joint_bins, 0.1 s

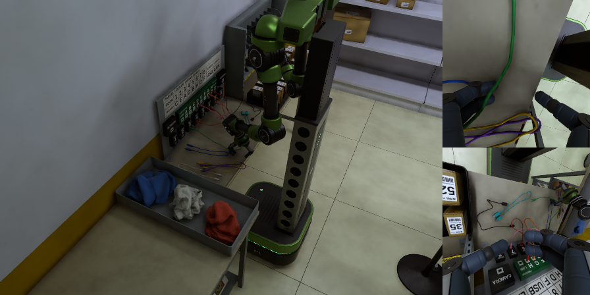R joints 39 -17 142 -1 -108 -137, 300 -322 314, 10 46 -88, -24 87 43, 22, tips 0 -20 129, 12 19 131, -12 19 131. L joints -25 -19 92 21 -104 35, 222 118 9, 3 2 -100, -98 -17 -3, 57, tips 0 37 135, 12 -35 136, -12 -40 136. Torso joints 760. Base. Camera -433 1564 1490, 35 -66 -67, -88 -48 1

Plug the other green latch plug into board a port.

128 128 128 128 128 128 46 128 128 128 128 128 128 128 128 128 129 130 126 127 127 127 113 128 128 128 128 128 128 128 129 128 128 128 128 128
